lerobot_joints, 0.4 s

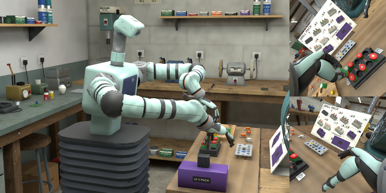R joints 64 77 -60 100 -95 43 -159, 559 -234 98, -9 50 -86, 99 17 0, 81, tips 13 -10 103, 18 89 104, 3 90 105. L joints 94 37 -75 110 89 -109 128, 489 3 118, 0 2 -100, -100 0 0, 14, tips 13 -25 104, 17 -51 105, 3 -54 105. Torso joints 231. Base. Camera 727 -1658 542, -31 93 -18, 95 31 0
{"right_j1.pos": 63.9, "right_j2.pos": 77.4, "right_j3.pos": -59.7, "right_j4.pos": 99.7, "right_j5.pos": -94.8, "right_j6.pos": 42.5, "right_j7.pos": -158.6, "right_grip.pos": 100, "right_thumb_x.pos": 12.6, "right_thumb_y.pos": -10.3, "right_thumb_z.pos": 103.3, "right_index_x.pos": 17.8, "right_index_y.pos": 89.0, "right_index_z.pos": 104.3, "right_middle_x.pos": 3.4, "right_middle_y.pos": 89.5, "right_middle_z.pos": 105.3, "left_j1.pos": 93.9, "left_j2.pos": 37.4, "left_j3.pos": -74.9, "left_j4.pos": 110.3, "left_j5.pos": 88.7, "left_j6.pos": -108.9, "left_j7.pos": 127.8, "left_grip.pos": 18, "left_thumb_x.pos": 12.8, "left_thumb_y.pos": -25.4, "left_thumb_z.pos": 104.3, "left_index_x.pos": 17.4, "left_index_y.pos": -51.1, "left_index_z.pos": 104.6, "left_middle_x.pos": 3.0, "left_middle_y.pos": -53.8, "left_middle_z.pos": 105.4, "t1.pos": 230.8, "forward.pos": 0.0, "left.pos": 0.0, "turn_left.pos": 0.0}

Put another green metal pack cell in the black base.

{"right_j1.pos": 64.0, "right_j2.pos": 77.4, "right_j3.pos": -59.7, "right_j4.pos": 99.7, "right_j5.pos": -94.8, "right_j6.pos": 42.5, "right_j7.pos": -158.6, "right_grip.pos": 100, "right_thumb_x.pos": 12.6, "right_thumb_y.pos": -10.2, "right_thumb_z.pos": 103.3, "right_index_x.pos": 17.8, "right_index_y.pos": 89.0, "right_index_z.pos": 104.3, "right_middle_x.pos": 3.4, "right_middle_y.pos": 89.5, "right_middle_z.pos": 105.3, "left_j1.pos": 93.3, "left_j2.pos": 32.5, "left_j3.pos": -76.8, "left_j4.pos": 107.6, "left_j5.pos": 86.2, "left_j6.pos": -108.7, "left_j7.pos": 130.2, "left_grip.pos": 1, "left_thumb_x.pos": 13.0, "left_thumb_y.pos": -34.3, "left_thumb_z.pos": 101.9, "left_index_x.pos": 17.2, "left_index_y.pos": -46.8, "left_index_z.pos": 103.2, "left_middle_x.pos": 3.4, "left_middle_y.pos": -49.0, "left_middle_z.pos": 103.6, "t1.pos": 230.8, "forward.pos": 0.0, "left.pos": 0.0, "turn_left.pos": 0.0}
